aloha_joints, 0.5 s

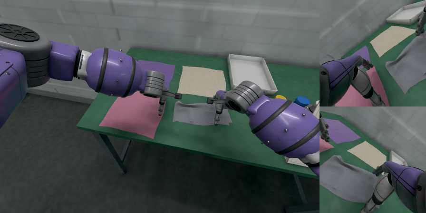R joints 65 35 -57 97 26 -72 52, 559 -138 58, 0 0 -100, 100 -1 0, 96, tips 15 -12 123, 24 106 124, 7 107 125, -10 40 67. L joints 106 30 -116 95 40 -55 91, 559 90 59, 0 0 -100, -100 0 0, 96, tips 15 12 123, 24 -106 124, 6 -107 125, -10 -40 66. Torso joints 475. Base. Head 12 50. Camera 140 16 540, 63 13 -77, 21 -98 0
[1.855, 0.530, -2.027, 1.662, 0.701, -0.959, 1.585, 1.00, 0.015, 0.012, 0.123, 0.024, -0.106, 0.124, 0.006, -0.107, 0.125, -0.010, -0.040, 0.066, 1.127, 0.619, -0.998, 1.692, 0.452, -1.252, 0.916, 1.00, 0.015, -0.012, 0.123, 0.024, 0.106, 0.124, 0.007, 0.107, 0.125, -0.010, 0.040, 0.067, 0.475, 0.000, 0.000, 0.000, 0.209, 0.874]

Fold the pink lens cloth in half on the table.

[1.855, 0.532, -2.027, 1.662, 0.700, -0.958, 1.585, 1.00, 0.015, 0.012, 0.123, 0.023, -0.105, 0.124, 0.007, -0.106, 0.125, -0.010, -0.040, 0.067, 1.127, 0.618, -0.999, 1.692, 0.450, -1.254, 0.916, 1.00, 0.015, -0.012, 0.123, 0.024, 0.106, 0.125, 0.007, 0.107, 0.125, -0.010, 0.040, 0.066, 0.475, -0.001, 0.079, -0.002, 0.209, 0.873]
